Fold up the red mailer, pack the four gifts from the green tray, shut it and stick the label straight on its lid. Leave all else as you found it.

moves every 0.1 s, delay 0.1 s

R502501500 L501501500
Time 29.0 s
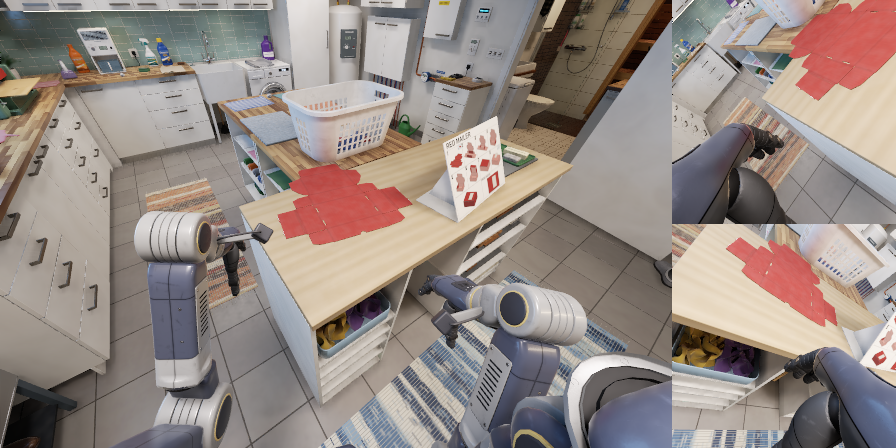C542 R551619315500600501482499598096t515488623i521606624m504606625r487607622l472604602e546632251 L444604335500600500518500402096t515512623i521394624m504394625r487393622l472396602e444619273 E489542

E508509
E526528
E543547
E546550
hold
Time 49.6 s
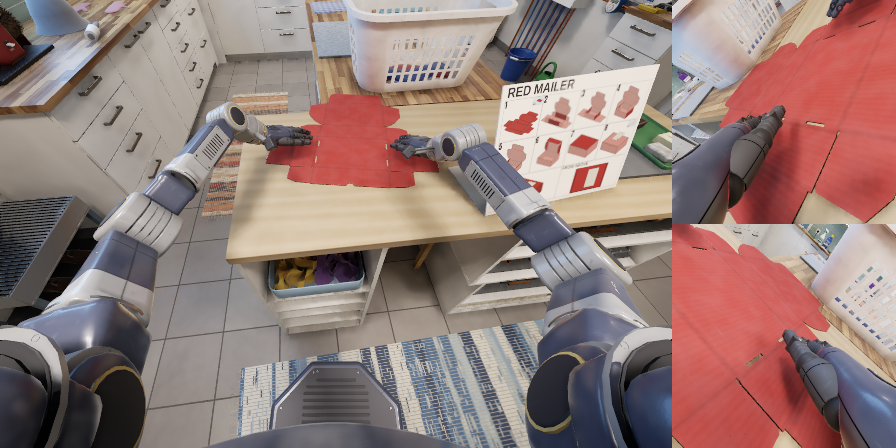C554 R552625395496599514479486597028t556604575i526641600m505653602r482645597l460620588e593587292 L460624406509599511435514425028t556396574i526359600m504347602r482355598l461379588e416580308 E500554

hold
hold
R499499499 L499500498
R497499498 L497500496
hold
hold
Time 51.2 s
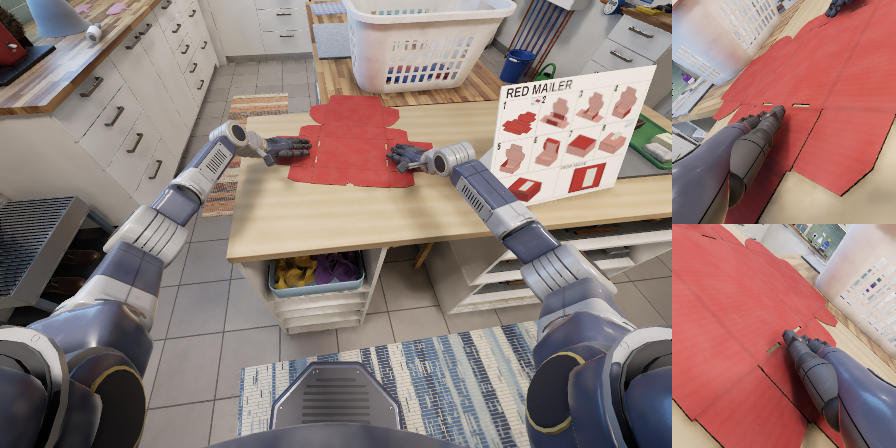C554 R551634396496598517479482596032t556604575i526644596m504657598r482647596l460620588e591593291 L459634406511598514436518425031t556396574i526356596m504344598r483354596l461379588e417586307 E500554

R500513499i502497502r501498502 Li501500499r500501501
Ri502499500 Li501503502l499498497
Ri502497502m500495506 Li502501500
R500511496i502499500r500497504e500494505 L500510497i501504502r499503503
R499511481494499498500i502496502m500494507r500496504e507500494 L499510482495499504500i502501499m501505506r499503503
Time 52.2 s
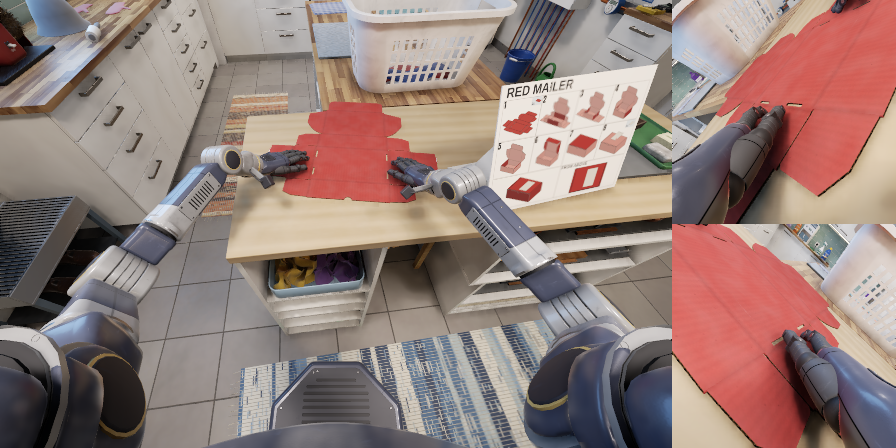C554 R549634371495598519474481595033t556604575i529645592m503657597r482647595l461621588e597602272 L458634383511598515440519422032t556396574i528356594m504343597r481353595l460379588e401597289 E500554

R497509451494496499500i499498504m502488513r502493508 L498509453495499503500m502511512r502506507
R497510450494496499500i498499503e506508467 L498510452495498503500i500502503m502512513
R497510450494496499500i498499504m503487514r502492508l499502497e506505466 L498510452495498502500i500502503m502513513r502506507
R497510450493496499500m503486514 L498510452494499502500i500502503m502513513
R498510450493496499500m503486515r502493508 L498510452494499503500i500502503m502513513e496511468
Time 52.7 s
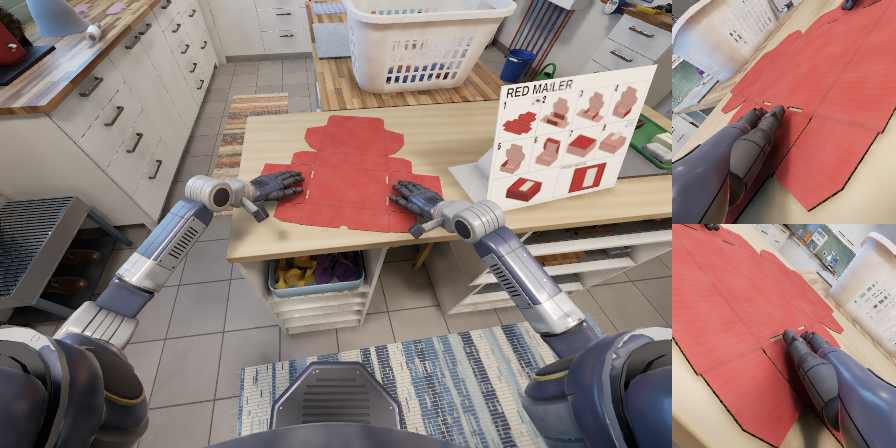C554 R548634349495598519469480593032t556604575i527645595m503656598r482645596l460621588e598609250 L456634362511598516443520420030t556396574i527356595m504345599r482355597l460379588e397607268 E500554

R498510450493496499500i499498503m504485515r502493508 L498511452494498503500i500500501r502506506e498511467
R498511450493496499500i499498503r502493508 L498511452494498503500e502511465
R498511452493495499500i499497504m504484515e511485467 L498511452494499503500i500501502m501513513r503506506e505509464
R498511466m504484515e514483483 L498511452493499503500i500503504e505506463
R499511484m504484515r503494506 L498511452493498503500m502513514e503502463
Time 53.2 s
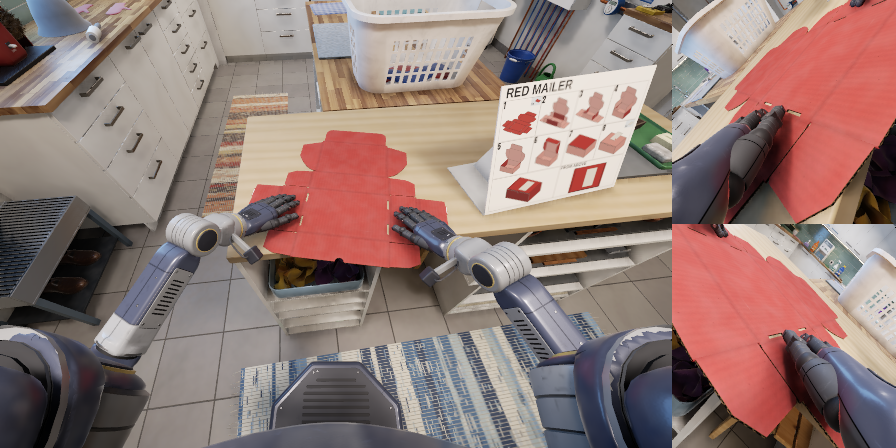C554 R547634328493598519464480591030t556604575i527643597m503654601r482644599l460621588e599606229 L455634338510598517447520417031t556396574i527356596m504345599r482355597l460379588e400614245 E500554

Rm504484515 L498511453m502513514e492492464
Rm504484515 L498511455494499503500m503514514e477478469
L499512468m503515514e478479484
Rr501496504 L499512485
Rm501485514 Li499502502m503515514
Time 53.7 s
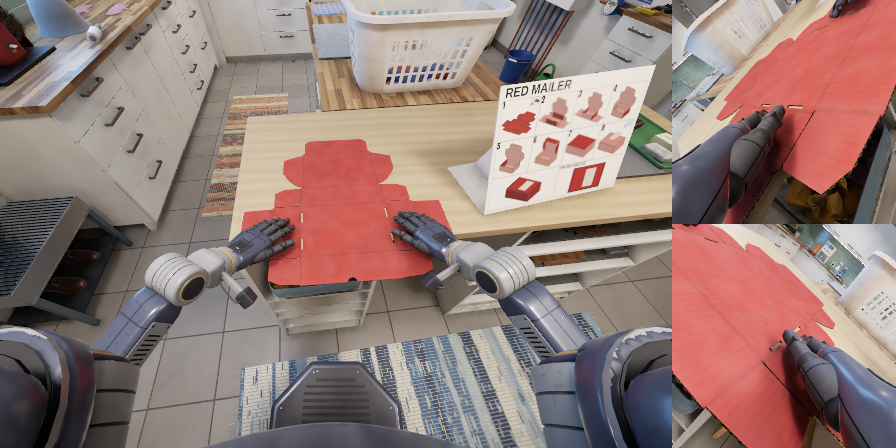C554 R546633327493598519464479591029t556604575i526642598m506653602r484643600l460621588e600605229 L455633322509598518450520416030t556396574i527357597m503346601r483357599l460379588e394608229 E500554

Ri499500500r500497503 Lr502504504
Ri500500499m500486514 L499513496m504515514
R504514499493498497500 L502513492494499502500r502503504e495497506
R506514501493496497500i501501499m499486513r500498502 L505513488494497502500l500498497e493494504
R506513501493496498500i500500501m499486513r499498502 L504513489m504515515r502503504e494495505
Ri500501500 Lr501503503
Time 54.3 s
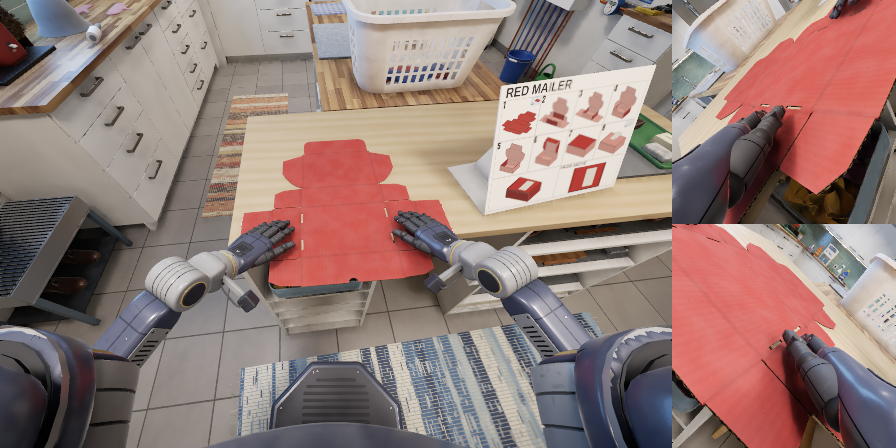C554 R548634328492598519460479589030t556604575i527643597m506653602r484643599l460621588e602603230 L456634319509598518454520414030t556396574i526357597m503346601r483356598l460379588e393606228 E500554

Rm499486513 Lm505516515r501503503
Rm498485514r499498502 Li501502501m505515515r501502503
R502511498i501501498 L499511497r501503503
R500500495493498498500r498499502 L493498502i501501501m505516515r501502503e482487520
R498487490493495498500 L485484510495503502500i500502503m505514514r501502502e473477528
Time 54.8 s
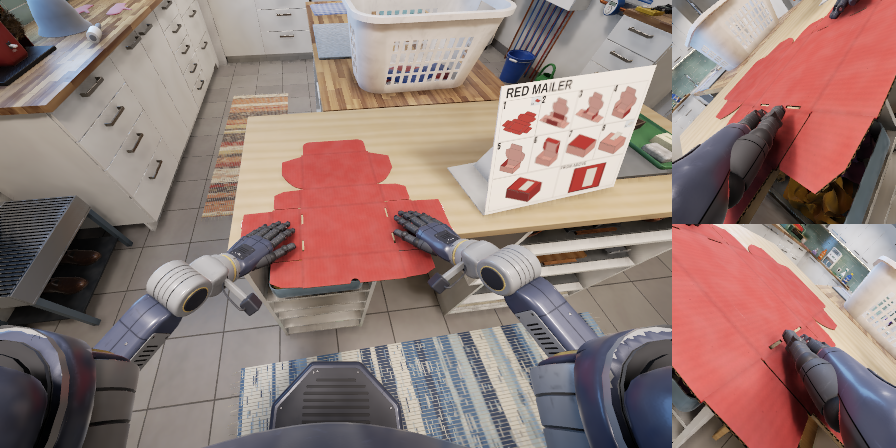C554 R548633327492598518459480589030t556604575i527643597m505653602r483643599l460621588e603602230 L456633319509598517453519414029t556396574i527358597m504346602r483356599l461379588e390604230 E500554

R493487482495489498500i500501498m499488511r499501499 L479482526498505501500i500500501m502514513e475478531
R488495473497484498500i500501498r501502497 L476487539501506499500i500499499m500509507r499500500e481481533
R486500469498482499500i500502497m500498501r501502497 L476490546504506497500i500498498m497494494r499496495e488487532
R486500469498482500500i500502497m501501499e517473495 L477490547505505497500m496489490e492490530
R486500469499481500500m501502498e520465500 L477489547505505497500m496488489r499497496e494489530
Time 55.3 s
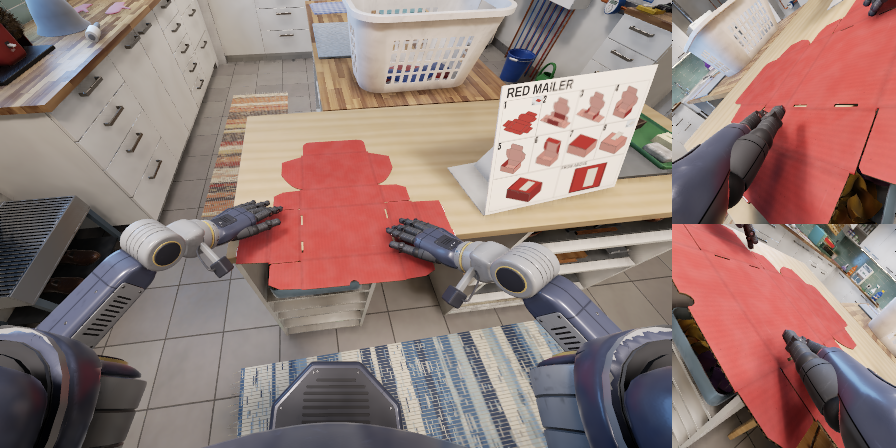C554 R542628315491599512438485577022t556604575i527641600m503641614r482644598l460621587e611591228 L445624337512598518446521419023t556396574i527357597m507358613r483358601l461379588e381595246 E500554

R485500470499481500500m501506495e521461504 L477489547505506497500m498492491r500501500
R486499470499482500500m501508493e518462507 L477492547505506497500r499497496
R486500471500483500500m501509491e512471506 L478497546506507496500m500497497
R490507479500487500500m500507493e505488503 L482512542507509495500
R494513488499493501500l500502497 L486528539507512494500
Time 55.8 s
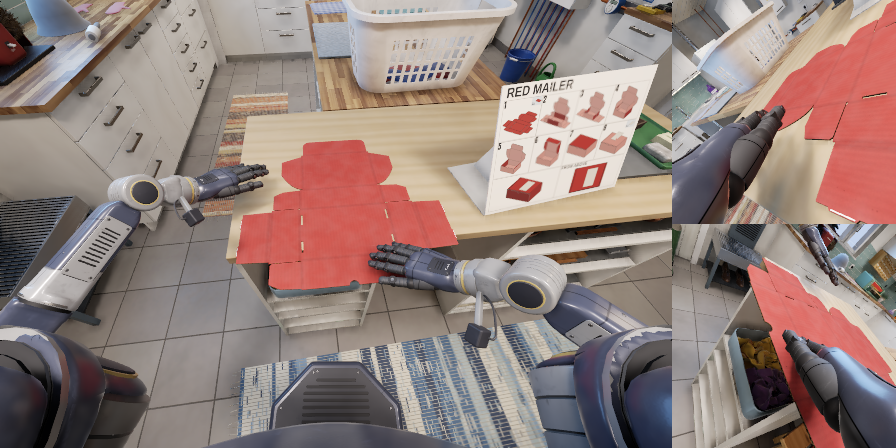C554 R534628299488599508415486551028t556604575i526641600m505652604r482645598l460621587e618576229 L433622366523594525437534430029t556396574i527357597m505347602r483358601l461379588e382593263 E500554

R498514495499497501500 L488535535507512493500
R500512498 L490534531507511494500
R500510498m500500499 L492527524506509495500
R500511498e501499503 L495514512
R500511499m500499501e503496507
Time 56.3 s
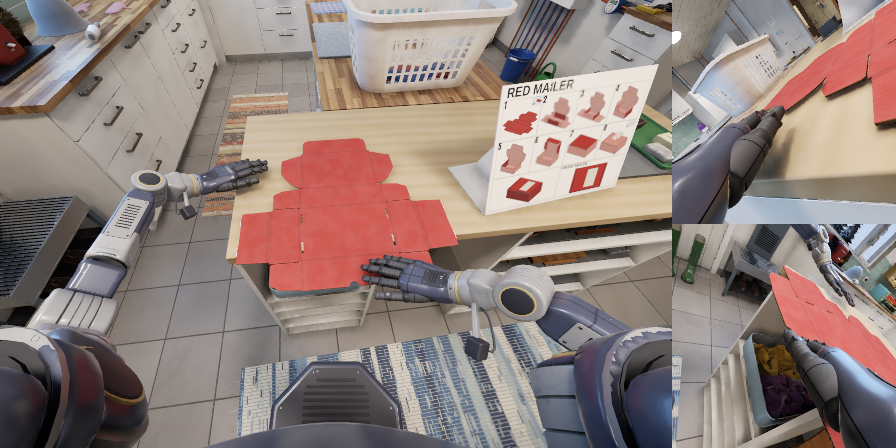C554 R533633297487599507414485549029t556604575i526641600m504654601r482645597l461621587e618577228 L429636380538588528430547446029t556396574i527357597m505347602r482358601l461379588e394598278 E500554

R501507499500500499500m501499502 L499501498
hold
Rm501498502
Rm501499502
Rm500498502r500499502
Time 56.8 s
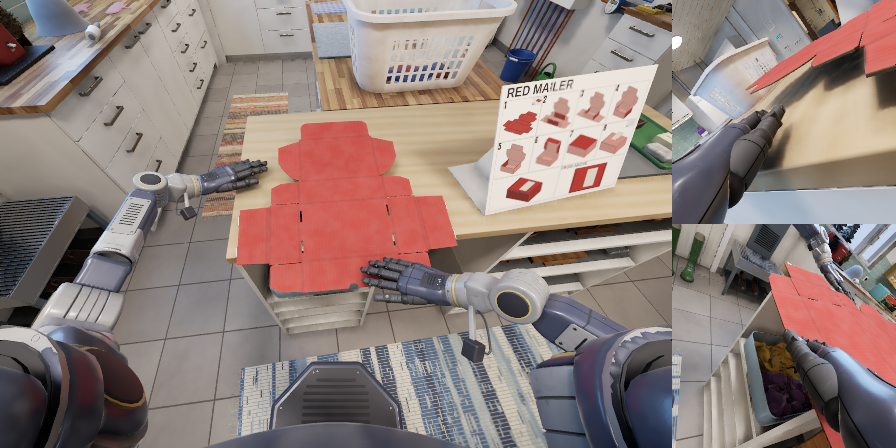C554 R533635297487599507414485549029t556604575i526641600m505654601r482646596l461621587e618577230 L429636380537588528430547446029t556396574i527357597m505347602r483358601l461379588e394598278 E500554

L501501500
L517500501
Rm500498502r499500500 L538500503e506504503
Rr500499501 L551501504e508504506
L553501505501500500500e510504508
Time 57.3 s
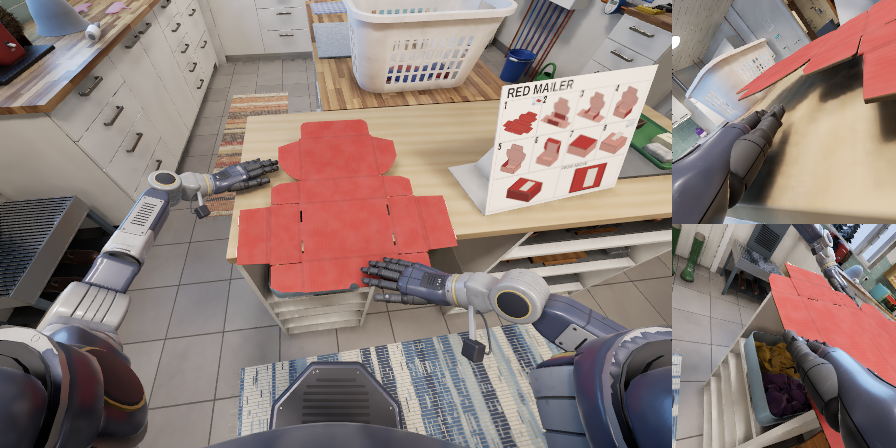C554 R534635297487599507414486549029t556604575i526641600m504653602r482645597l461621587e618577230 L442636382537589528430546446029t556396574i527357597m505347602r482358601l461379588e396599279 E500554

Rr500499500 L552500505e511503510
R500500499r500500499 L549500504e511501512
R500482499r500499501 L533501502
R501462501 L513501500
R502468516501500501500m500501500r500500501 L501500499
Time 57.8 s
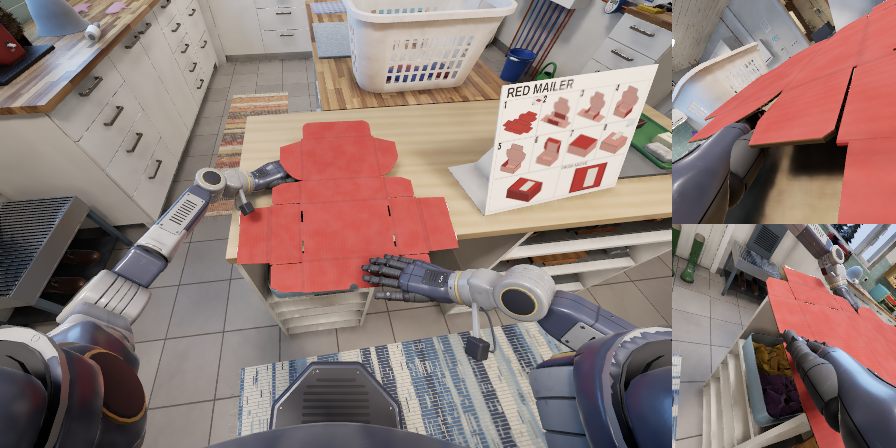C554 R534627298488599507414486549028t556604575i526641600m505652603r482645598l461621587e619573230 L462636383537588529430547446029t556396574i527357597m505347602r482358601l461379588e400600283 E500554

R505489536502500504500m500501499
R507502550502500505500
R508506552503500505500m500502498r500500499
R507511541503500504500m500503497r500501498
R504515526502500503500r500500499e495514514
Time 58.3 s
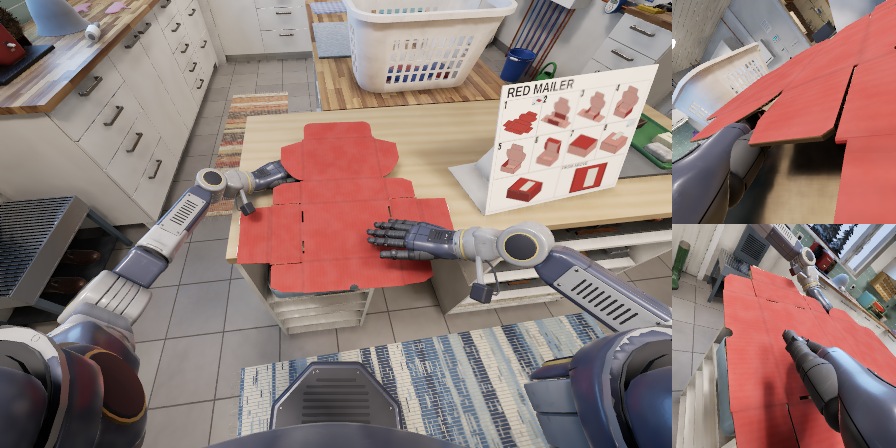C554 R537626321480597510415478548028t556604575i526641600m505653603r482645597l461621587e618580244 L462636383537588529430547446029t556396574i527357597m505347602r482358601l461379588e400600283 E500554

R502518511m500502497e495512506
R501522503e496511500
R500524500501501500500m500499500e496510498
R500524499m500499501r500499502
R500519498m500497504r500499502l500501499
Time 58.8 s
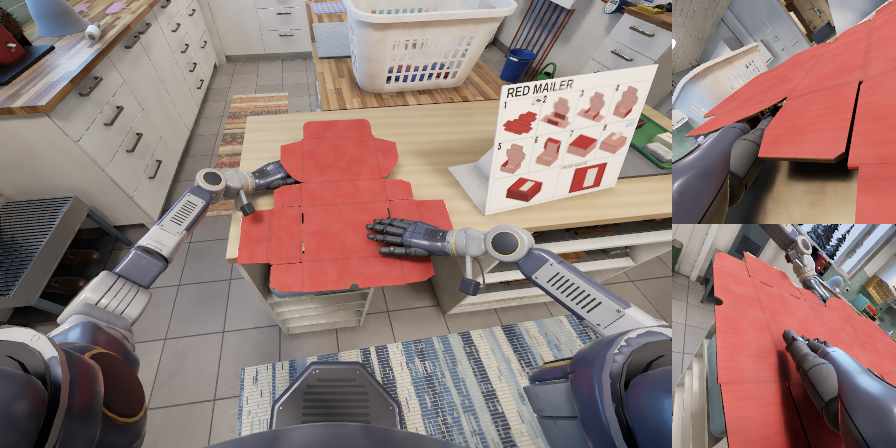C554 R537636325477596514416473548032t556604575i527644596m505657597r482648594l461622586e615587244 L462636383537588529430547446029t556396574i527357597m505347602r482358601l461379588e401601284 E500554

R500514498i500497503m500497504l499501498
Ri500496504m500495506r500496505 Li499500499
Ri500496504r501495507
Ri500496504m500494507r501494507 L500499500
Ri501498501r501494507l500500498 L507488496495504498500
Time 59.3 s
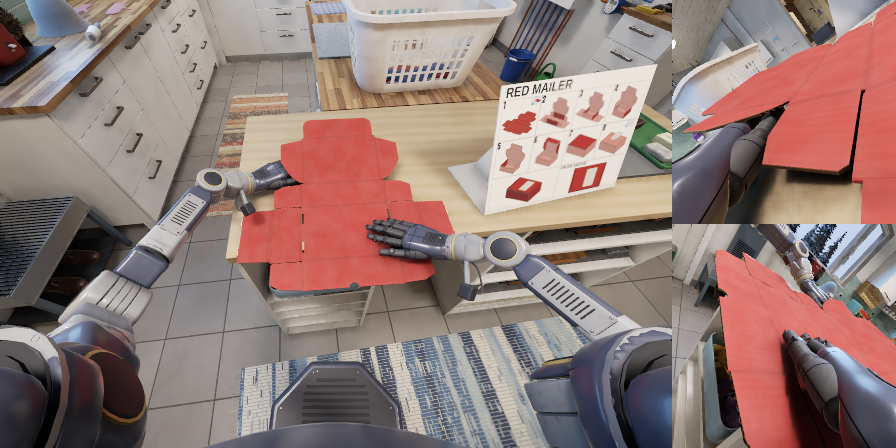C554 R537637325474595516417470547032t556604575i526645596m504657597r482648594l460622586e614589242 L463636383538588528430547446029t556396574i526357596m505347602r482358601l461379588e401601284 E500554

Ri501496503m500494507r501494507l500500498 L515475490489509495500i500499499
Ri501498500m500494507r501494507l500501497 L520468487486511494500i501499499
Ri501496502m500492510 L521468485486511493500i501500501
Ri501498500m500491511l499500497 L520470483485511493500e500479518
Ri501499499m499490512r500492509 L517472482484510494500t502500499
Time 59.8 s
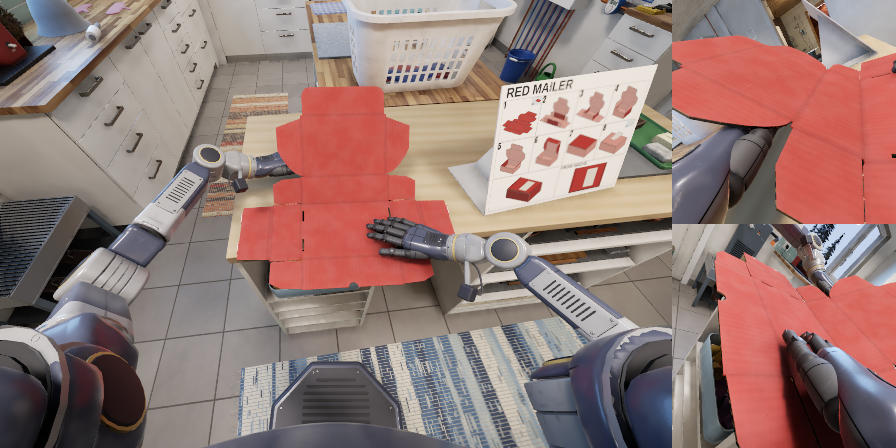C554 R537637325474595517417469547032t556604575i528644594m506657597r483648594l460623583e614589242 L473619375551586496425542449029t554396575i527356597m505347602r482358601l461379588e401591293 E500554

Ri500499500r500491510l500500501 L515474480484509495500t503500499r500501500
Rm498490512r499491510l500501500 L515476478484509495500r500497496
Ri499498502m497489512r499491510l500501501 L515478476484509496500
Ri499498503m497490512r499490510l500499502 L515480474484510496500
Rm497490511 L513485473484510497500t504501499
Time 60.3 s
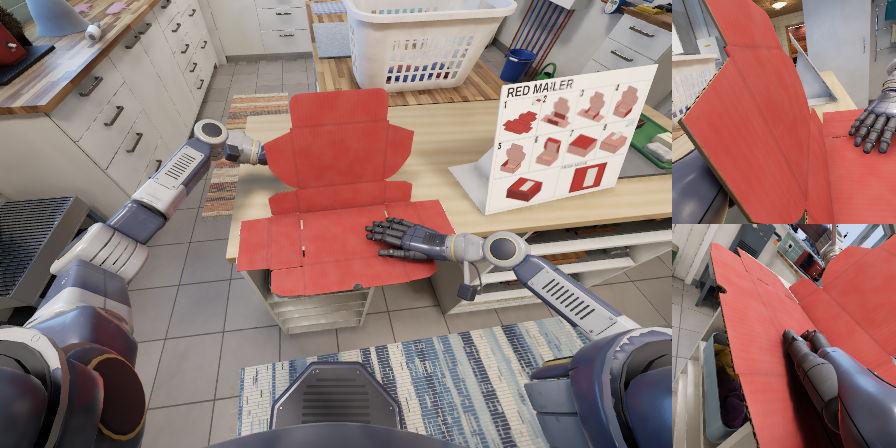C554 R537637325475595516417470547031t556604575i527644593m505656599r483646596l460624583e614589243 L481607362554577465420534451028t554395574i527357597m505347602r483358602l461379588e403585299 E500554

Ri499498503m497490511 L510489475484510498500e505491508
Ri499498503m497488512 L507494476485511499500t504502500
Ri499498503m497488512r499491509 L504500476485511499500
Ri499498503m497489510 L504509471489509500500
Ri499498503m497488511 L506519464494506500500t502501501
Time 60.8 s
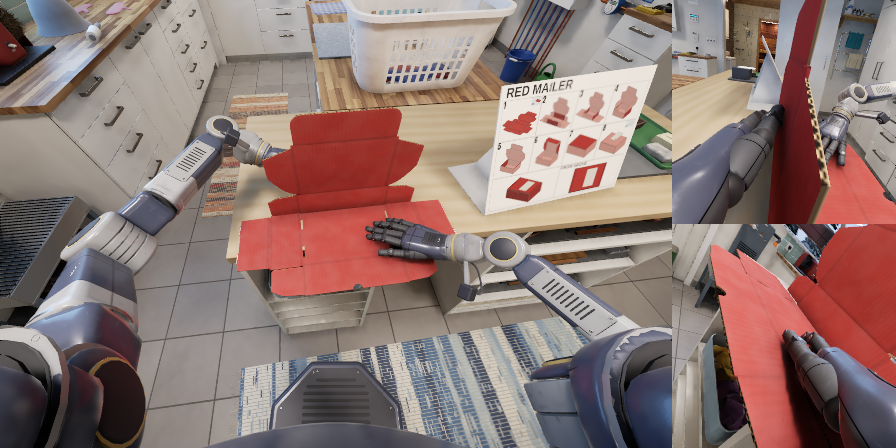C554 R536636325474595516417469546030t556604575i527643596m505654602r482644598l460623585e614589242 L484605345545562436411523459029t557396573i527357597m505347602r483358601l461379588e406585301 E500554

Ri500498504m497490509r500492508 L505525464502504502500t504502501e488516481
Rm497489510 L504526470509503504500t502501502e486511481
Rm498491507 L502525479513502505500t499501502e488509484
Ri500499502m498493506r500493507 L501523486515502505500t497500502l499498497e490508486
Rm498493506r501494507 L500522492517503504500t499500501e492505488
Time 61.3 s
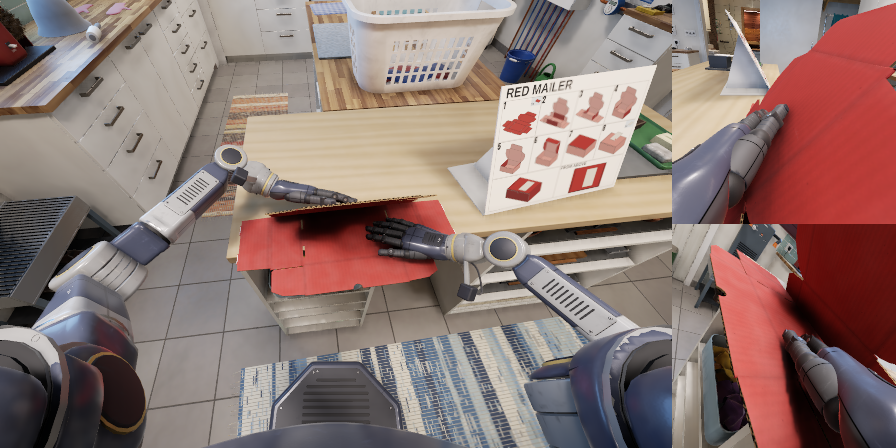C554 R537636325474595516417469546031t556604575i527644596m504654600r482644598l460623585e614589243 L485617333539574445409523467032t559398575i527355596m505346601r483358601l460379587e399592291 E500554

Ri500499502m498492507 L499522496518503504500t498499500
Rm498492507 L499520498518503504500t500499499m499501501r499498497
Rr500492508 L498520498516503505500t499499499r499498497
Ri500497503m498489510r500491508 L498522498514504507500t498499500i498504504r499498497
Rm498490510r500492508 L499524498513504508500t497500501i498505506m498504505r499498497
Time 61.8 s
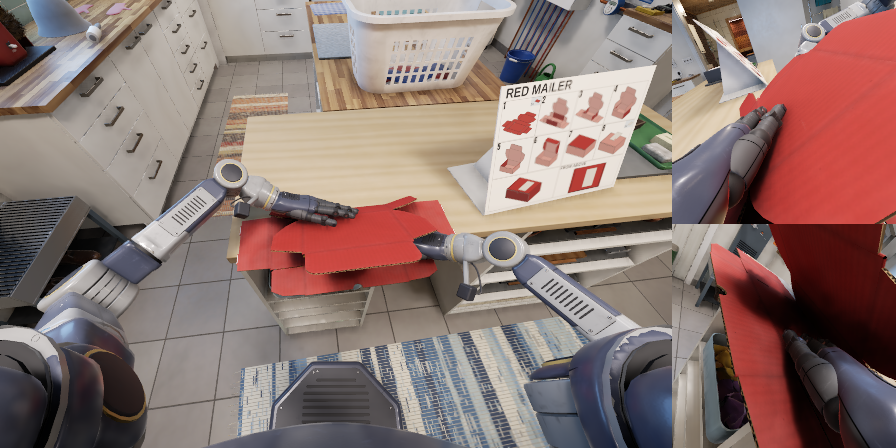C554 R537637325475595516417470547031t556604575i527645596m504654599r482645597l460623585e614589243 L485626334534589471407529479034t557396573i528352591m506341595r483355598l460379588e397596286 E500554

Ri500497503m498491509 L499521498508503508500i497505506m497505506
Ri500498502m498491509 L499517498502502507500t498500502i497506508r498499498
Ri500499501r501493507 L500515498t498500502i498507509m498507510
Rm499491510 Lt498500502i498508511m498509512r499501499
Ri501499501 Li498509512m498510513r499501499
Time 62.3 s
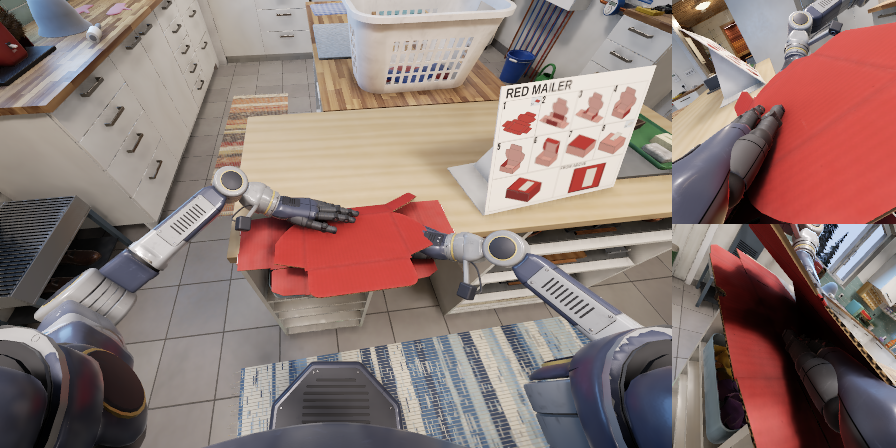C554 R537636325475595516417470547030t556604575i526644597m504653600r482644598l460623585e614589244 L485628334533592479406530483035t555396574i527351589m504339592r482353595l460379588e396597283 E500554

Ri501498502m499491511r501494506 L500514498498502507500t500501502i498510512m499513515r500500498
Ri501498500m499489512 Li498513514m499513515r500499497
Rm499490511 Li498513515m499514516r500498495
Ri500499499 L499514498t501501501i498512514m499514516r500498495
Ri500498500m499490511 L499507496492501506500i498513514m499515517r500497493e500489512
